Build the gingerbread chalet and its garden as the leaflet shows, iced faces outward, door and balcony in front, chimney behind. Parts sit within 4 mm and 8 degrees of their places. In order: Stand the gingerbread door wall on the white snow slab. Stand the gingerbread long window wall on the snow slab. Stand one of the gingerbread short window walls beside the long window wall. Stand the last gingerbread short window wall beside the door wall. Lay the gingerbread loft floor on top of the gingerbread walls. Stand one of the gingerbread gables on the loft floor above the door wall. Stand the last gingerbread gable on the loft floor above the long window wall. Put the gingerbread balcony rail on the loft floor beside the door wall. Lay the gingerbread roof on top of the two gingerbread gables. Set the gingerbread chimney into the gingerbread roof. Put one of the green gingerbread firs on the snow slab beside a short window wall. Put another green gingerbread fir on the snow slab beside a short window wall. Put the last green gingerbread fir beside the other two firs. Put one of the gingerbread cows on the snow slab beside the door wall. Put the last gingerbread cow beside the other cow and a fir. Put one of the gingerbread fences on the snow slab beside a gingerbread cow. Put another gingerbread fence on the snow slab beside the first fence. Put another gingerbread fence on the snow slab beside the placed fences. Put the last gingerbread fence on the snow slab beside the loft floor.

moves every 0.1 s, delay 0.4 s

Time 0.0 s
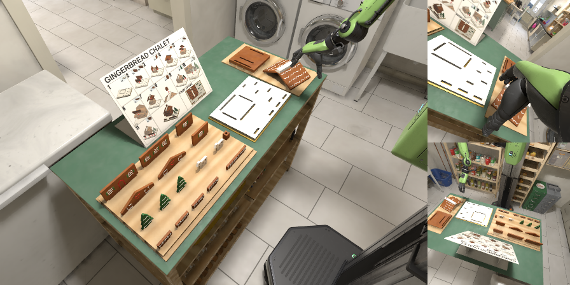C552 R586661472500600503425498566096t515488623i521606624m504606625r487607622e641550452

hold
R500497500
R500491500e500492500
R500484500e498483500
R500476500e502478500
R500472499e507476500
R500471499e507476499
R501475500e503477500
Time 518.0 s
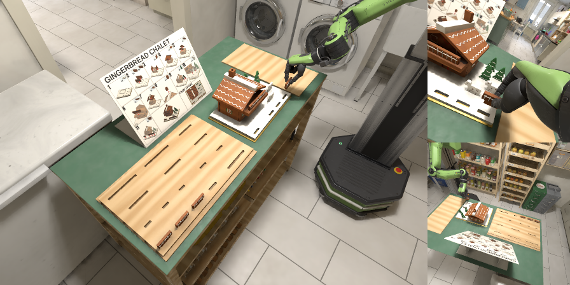C552 R575680478482598497421487560000t516537624i517555626m506545563r490543556e640646533

R500509499e499512499
R501503500
hold
hold
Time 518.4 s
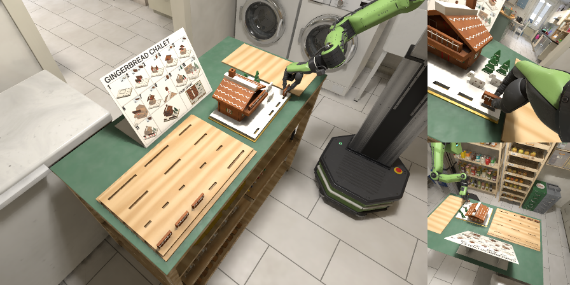C552 R575689478482598498421487560000t516537624i517555626m506545563r490543556e639656533

hold
hold
R499501500
hold
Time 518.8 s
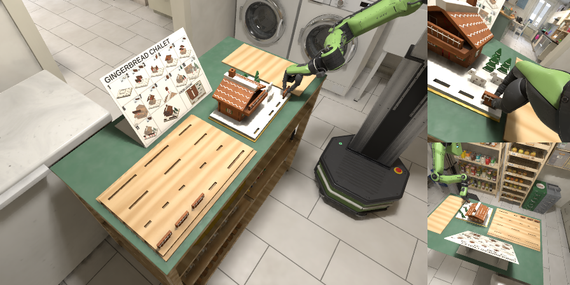C552 R575690478482598498421487560000t516537624i517555626m506545563r490543556e639659533

R500501500500499500500
R500502500500499501500
hold
R500501501
hold
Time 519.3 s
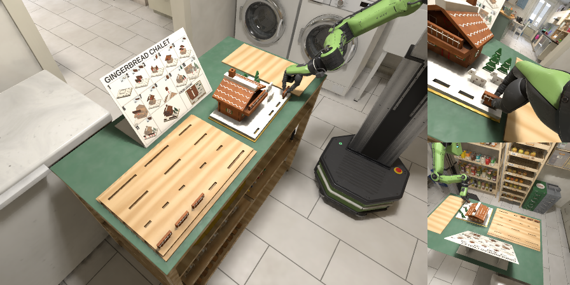C552 R575691478482598498421487560000t516537624i517555626m506545563r490543556e639659533

Ri501489496
R500500499500499500500
hold
hold
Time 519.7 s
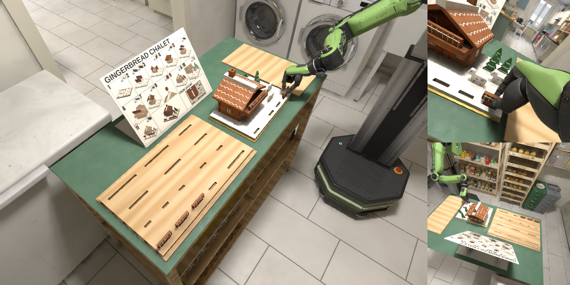C552 R575691479481598497421486560000t516537624i517555626m506545563r490543556e639659533

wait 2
R500501500
R500502500
R500503500e500504500
R501504500e500506500
R500504500e500506500
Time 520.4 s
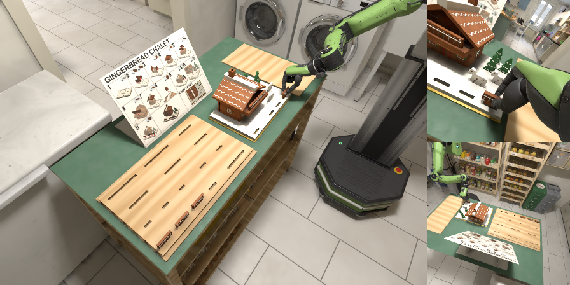C552 R575691478481598497420486559000t516537624i517555626m506545563r490543556e639659533

R500504500e500505500
R500504500t502509498e500505500
R500504500e500505500
R500504500e500505500
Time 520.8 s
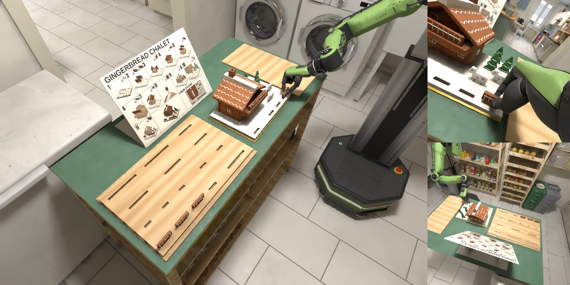C552 R575693479481598497420486559000t516537624i517555626m506545563r490543556e639660534

R500504500e500504500
R500503500t501511497e500504500
R500503500e500503500
R500500500e500499500
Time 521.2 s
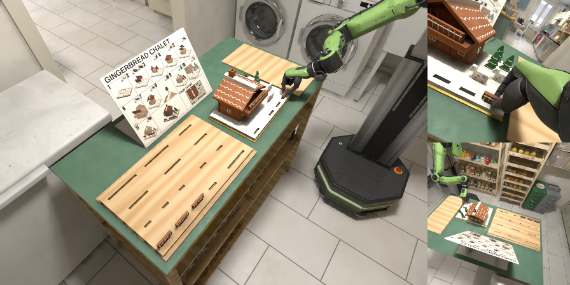C552 R575695479481598497420486559000t516536625i517554626m506545563r490543556e639662534

hold
hold
hold
hold
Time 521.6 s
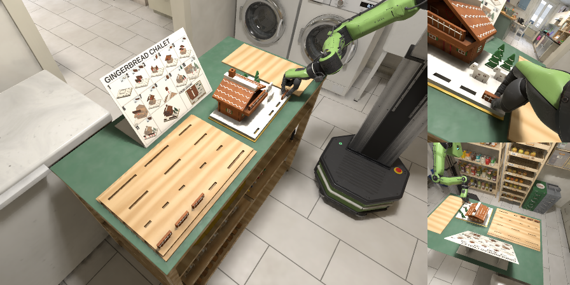C552 R575696478481598497420486559000t516537625i517554626m506545563r490543556e639663533

Rt501507498i501492497
Rt500502499i500497499
Rt500499500i500501500
Rt500498500i500502500
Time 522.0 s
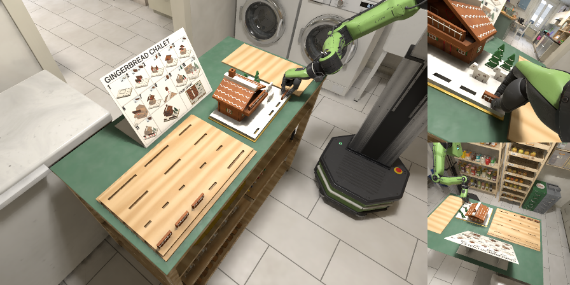C552 R575696478481598497420486559000t516536625i517554626m506545563r490543556e639663533

Rt500497500i500503500
Rt500496500i499504500
Rt500495500i499507500m500499505r500498504
Rt500498500i499505500m500499504r500499505
Rt499500500m500499507r500499505
Rm500500504r500499506
Rm500501504
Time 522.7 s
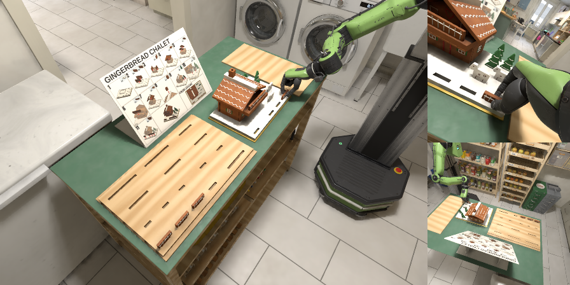C552 R575696479481598497420486559004t516533625i517558626m506545563r490543556e640663534

Rm500500502r500499504
Rm500500502
Rm500500502
Rm500500502
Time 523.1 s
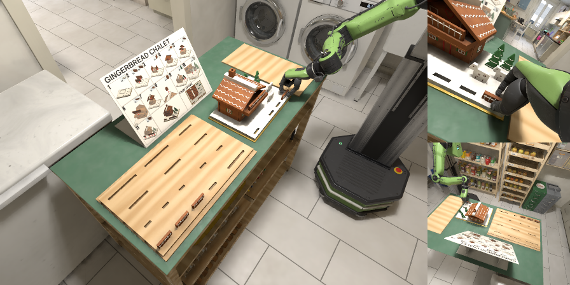C552 R575696479481598497420486559007t515531625i516563626m506544570r490541562e640663534

hold
Rm500500501
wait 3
R500498499
R500494499e500495499
R500488500e500488500
R500482500e500481500
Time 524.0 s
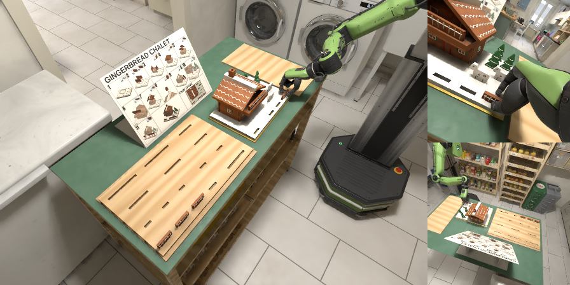C552 R575696479481598497420486559007t515531625i516563626m506544574r490540566e640663534

R500477500e499478500
R500472500e498476500
R500471500e498476500
R500475501e499477500
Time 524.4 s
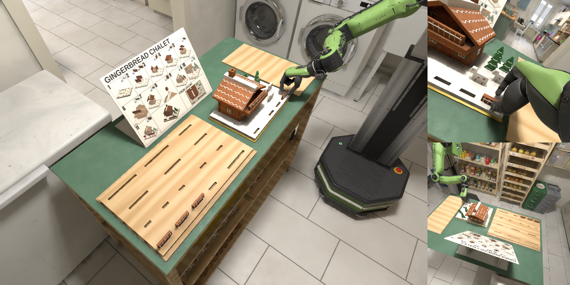C552 R575692478481598497420486559007t515531625i516563626m506544574r490540566e639661533

R500477501e500478500
R500478501e500478500
R500477500e500478500
R500478500e500478500
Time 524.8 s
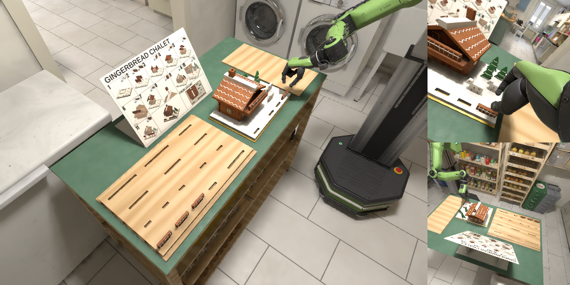C552 R575680478481598498420486559007t515531625i516563626m506544574r490540566e639651533

R500477500e500478500
R500476501e500477501
R500476501e500477501
R501477500e500478500
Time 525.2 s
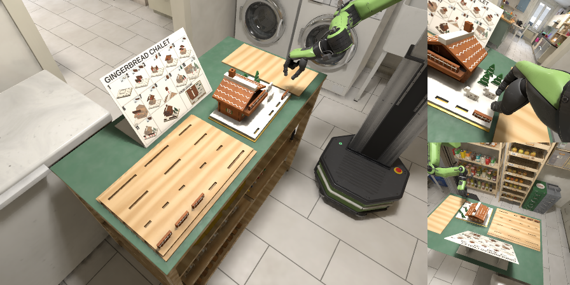C552 R575671478481598498420486559007t515531625i516563626m506544574r490540566e639641533

R501479500e501478500
R500483500e502479501
R500489501e501485501
R500495500
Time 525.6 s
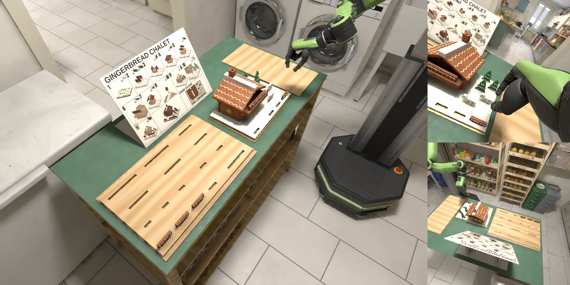C552 R575661478481598498421486559007t515531625i516563626m506544574r490540566e639630533

hold
hold
hold
hold
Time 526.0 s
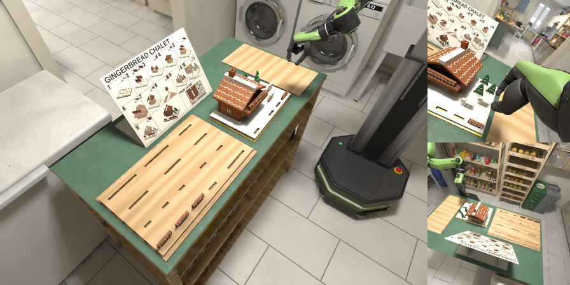C552 R575655479481598497420486559007t515531625i516563626m506544574r490540566e639622533

hold
B503500500
B508500500
B515500500
B522500500
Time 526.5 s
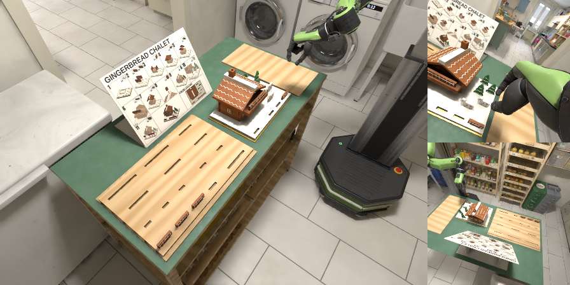C552 R575655478481598497420486559007t515531625i516563626m506544574r490540566e639622533

B528500500
B534500500
B539500501
B545500501
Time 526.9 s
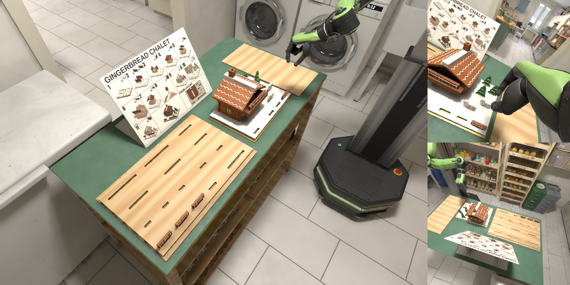C552 R572654475481598497420486559007t515531625i516563626m506544574r490540566e637622531

B550500501
B555500500
B559500500
B563500500
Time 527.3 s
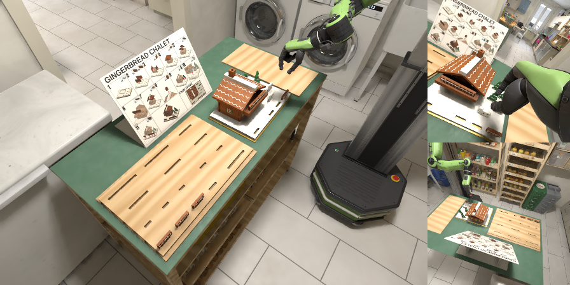C552 R563654463481598497420486559007t515531625i516563626m506544574r490540566e629622519

B566500501
B570500501
B572500501
B573500500
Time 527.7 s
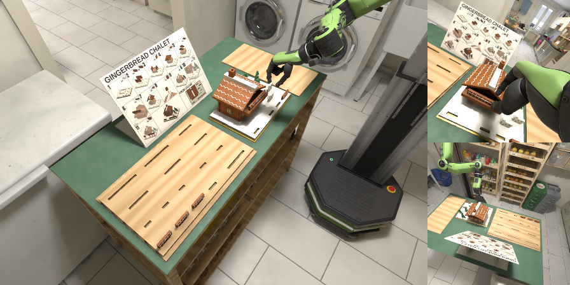C552 R549654443481598497420486559007t515531625i516563626m506544574r490540566e615622501

B573500500
B574500500
B574500501
B574500501
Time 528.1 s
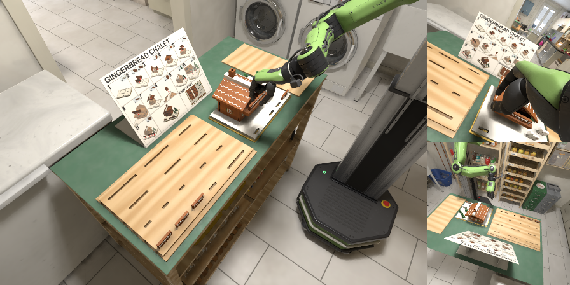C552 R531654418481598497420486559007t515531625i516563626m506544574r490540566e598622477

B572500501
B570500501
B567500501
R501499501 B565500500
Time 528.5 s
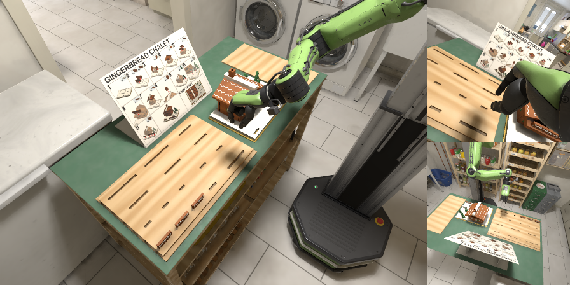C552 R512654393481598497420486559007t515531625i516563626m506544574r490540566e579622451

B561500500
B557500500
B553500500
B548500500
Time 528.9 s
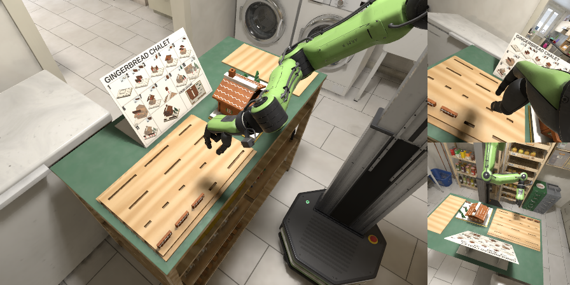C552 R495655368481598497420486558007t515531625i516563626m506544574r490540566e561622426

B543500501
B537500501
B531500500
B524500500
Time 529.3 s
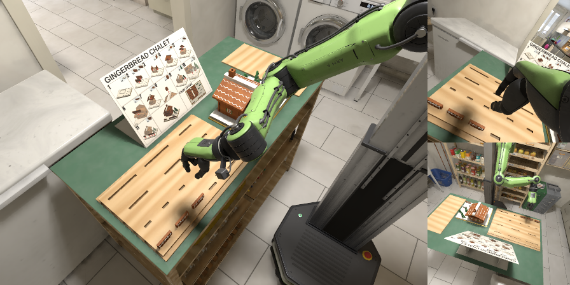C552 R480655348481598497420486558007t515531625i516563626m506544574r490540566e546622406

B518500500
B512500500
B506500500
hold
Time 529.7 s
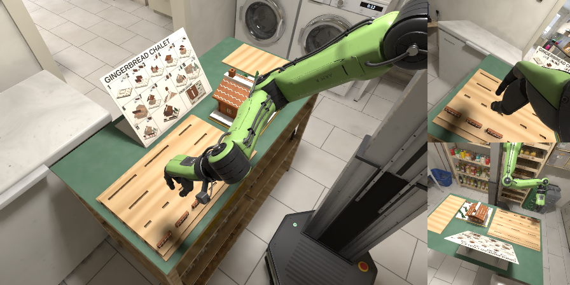C552 R471655336481598497420486558007t515531625i516563626m506544574r490540566e537622393

hold
R503502503501500500500t500499500i499501500
R506505505502500499500t500495500i499505500
R509507507503500498500
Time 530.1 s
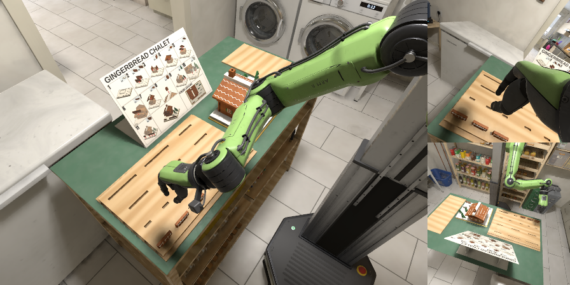C552 R469655332481598497420486558007t515531625i516563626m506544574r490540566e533622388

R512509509503500498500
R515511513503500498500
R518512517503501498500
R518510519502501500500
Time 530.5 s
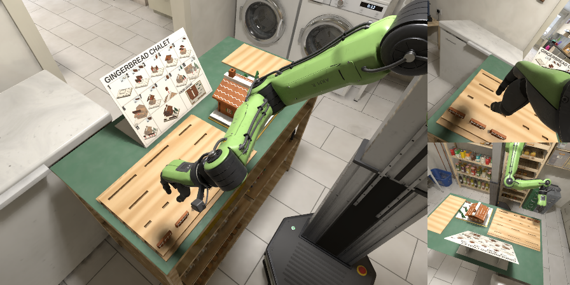C552 R471656334482598499420486558011t515528625i515565626m506544574r490540566e534622389

R517508520501501502500
R513505518499501503500
R510502515498501504500
R507500512497501504500
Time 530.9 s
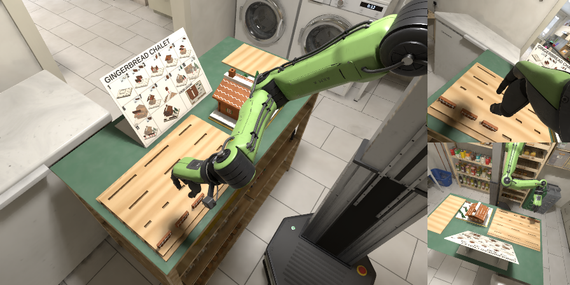C552 R477661340485599503420486558015t515526625i515568626m506544574r490540566e537621394

R505500509498501503500
R503499505498500502500
R502499503499500502500
R501499502
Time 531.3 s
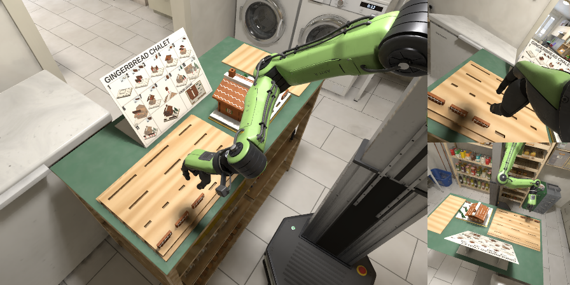C552 R482662348479598502421483559015t515526625i515568626m506544574r490540566e539616404

hold
hold
hold
hold
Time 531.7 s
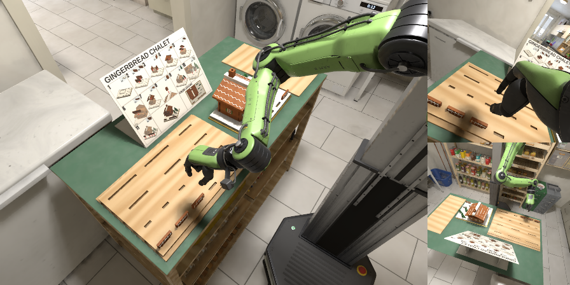C552 R483662350476597499422481560015t515526625i515568626m506544574r490540566e538611408

hold
R501504500e500504500
R501510500e500510500
R500517500e500517500
R500523500e501522500
R500528499e502525500
R500528499e502525499
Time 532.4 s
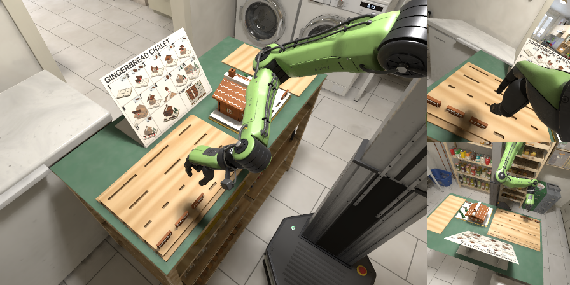C552 R483663350476597499422481560015t515526625i515568626m506544574r490540566e538612408

R501526499e501524500
R501523499e500523500
R501522499e500522500
R500523499e500523500
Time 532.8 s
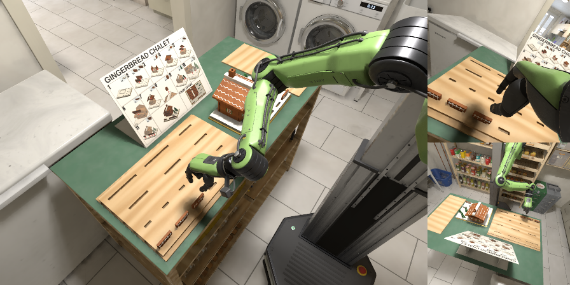C552 R483673350477597499422482560015t515526625i515568626m506544574r490540566e539620408

R500523500e500523500
R501523500e500523500
R501522499e500522500
R501519499e499521500
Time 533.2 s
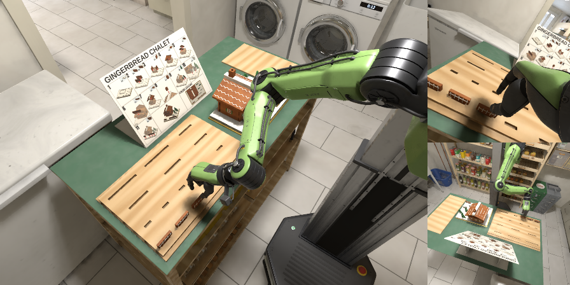C552 R483683350477597499422482560015t515526625i515568626m506544574r490540566e539631408

R500512499e498515500
hold
hold
hold
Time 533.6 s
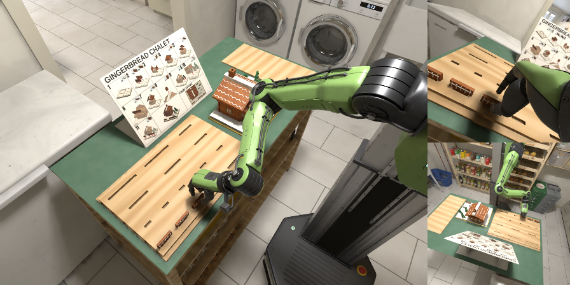C552 R483693350477597499422482560015t515526625i515568626m506544574r490540566e539641408

hold
Rt500503500i500498500
Rt500508500i500493500
hold
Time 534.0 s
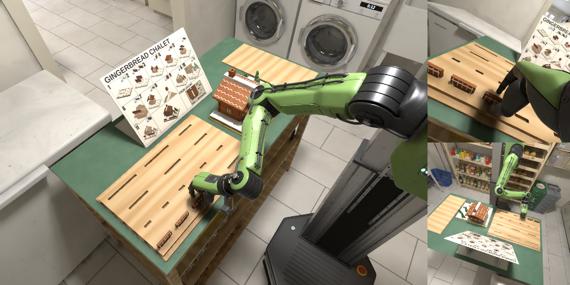C552 R483695350476597499422481560015t515526625i515568626m506544574r490540566e538645408

Rt500507499i501492499
Rt500506499i501492499
Rt500505500
Ri501495500
Rt500502499i500497499
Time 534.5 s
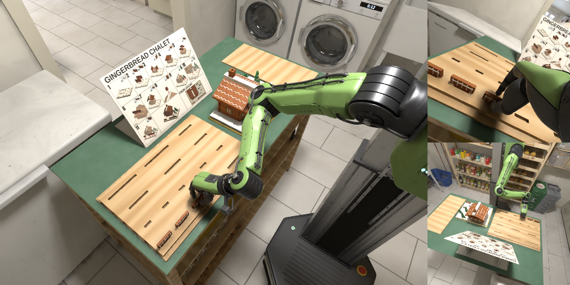C552 R483695350476597499422481560006t515532625i515562626m506544574r490540566e538645408

Rt501506497i501493497m500499498r500500498
Rt501509496i501491496m500500497r500500497
Rm500500497
Rt501510497i502491497m500500497r500500497
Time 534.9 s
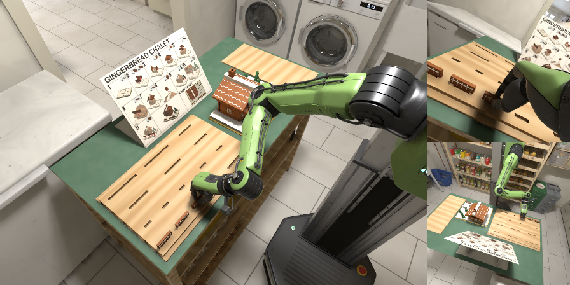C552 R483695350476597499422481560000t515536625i516557626m506544574r490540566e538645408

Rm500500497r500500497
Rm500500497
Ri501491497m500500497r500500497
hold
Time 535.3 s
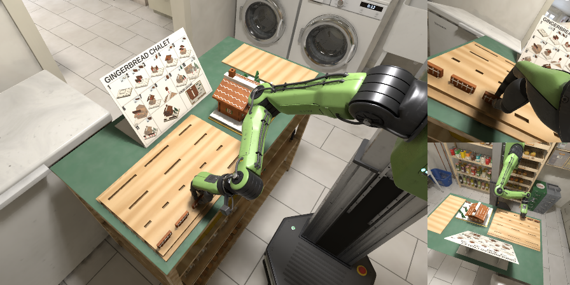C552 R483695350476597499422481560000t515537624i516555625m506544571r490540563e538645408

Rm500500497r500501497
hold
R500498500
R500494500m500501498r500501499e500493500
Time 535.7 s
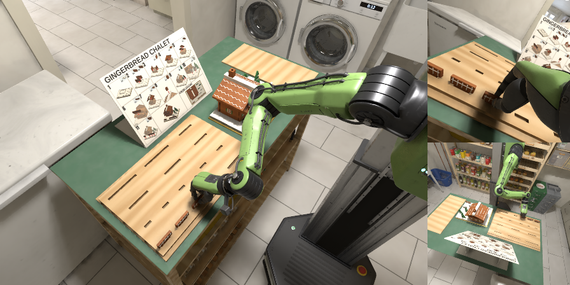C552 R483695350476597499422481560000t515537624i517555625m506544568r490540560e538645408

R500487500e501486500
R500481500e500480500
R500476500e499477500
R500472500e498476501
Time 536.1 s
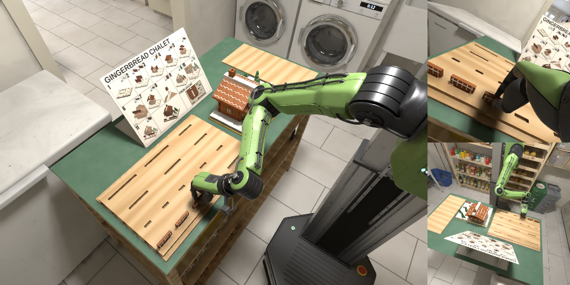C552 R483695350476597499422481560000t515537624i516555625m507544565r490541557e538644408

R500473501e498476501
R500475501e499476501
R500477501e500477500
R500477500499500499500e500478500
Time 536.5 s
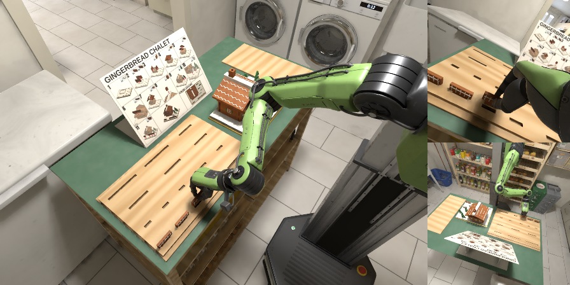C552 R483687350476597500422481560000t515537624i516555625m507545563r490542556e538637408

R500478500e500478500
R500477500e500477500
R500477501e500477500
R500476501e499477500
